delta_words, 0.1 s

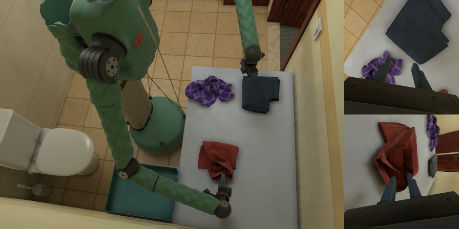R 112 1465 224, 11 60 80, 8 -80 59, 26. L 286 1363 794, 0 100 1, 38 0 -93, 50. Base. Camera 1547, -10 92 38, 99 11 0

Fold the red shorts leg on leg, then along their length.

R left 2 up 15 near 6 tipnear 8 tipleft 1 L tipaway 0 B500500500
